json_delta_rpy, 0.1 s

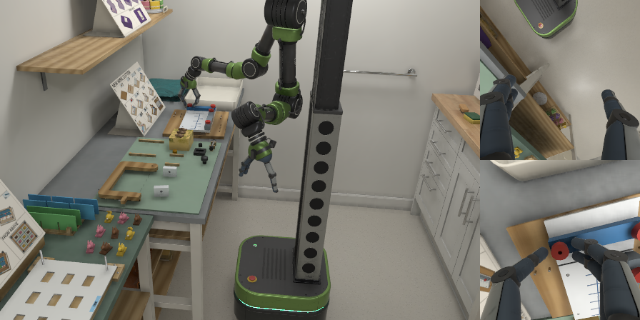R 562 -463 79, -4 1 -100, -99 11 4, 36, tips 0 -27 145, 12 26 147, -12 26 146. L 137 487 168, 0 -6 -100, -78 62 -4, 126, tips 0 75 145, 12 -74 147, -12 -74 147. Base. Camera 105 1854 949, 6 -89 -46, -100 -9 3

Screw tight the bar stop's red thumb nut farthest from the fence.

{"right": {"position": {"x": -0.5, "y": 0.2, "z": 0.2}, "rotation": {"roll": 0.1, "pitch": 0.0, "yaw": 10.5}}}
